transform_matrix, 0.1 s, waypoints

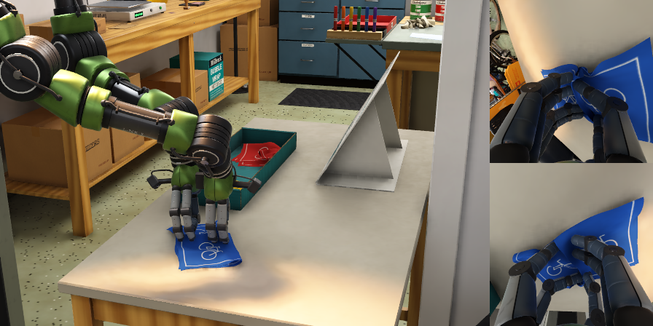R 534 29 20, 1 0 -100, 18 -98 0, 19, tips 0 -28 149, 12 8 146, -12 8 145. L 472 1 26, 20 -55 -81, -1 83 -56, 0, tips 0 12 144, 12 -5 145, -12 -3 146. Base. Camera 1007 -1136 621, -32 89 -34, 94 33 -1
right matrix: 0.983 0.183 0.005 0.534 0.183 -0.983 -0.002 0.029 0.005 0.003 -1.000 0.020; gripper: 0.019; thumb: 0.000 -0.028 0.149; index: 0.012 0.008 0.146; middle: -0.012 0.008 0.145
left matrix: -0.980 -0.010 0.200 0.472 -0.120 0.829 -0.546 0.001 -0.160 -0.559 -0.814 0.026; gripper: 0.000; thumb: 0.000 0.012 0.144; index: 0.012 -0.005 0.145; middle: -0.012 -0.003 0.146
base: 0.000 0.000 0.000

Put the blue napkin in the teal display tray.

right matrix: 0.982 0.187 0.006 0.534 0.187 -0.982 -0.022 0.026 0.002 0.023 -1.000 0.016; gripper: 0.001; thumb: 0.000 -0.024 0.148; index: 0.012 0.005 0.145; middle: -0.012 0.005 0.145
left matrix: -0.981 -0.011 0.193 0.472 -0.116 0.832 -0.543 0.001 -0.155 -0.555 -0.817 0.025; thumb: 0.000 0.004 0.140; index: 0.012 0.001 0.142; middle: -0.012 0.004 0.143
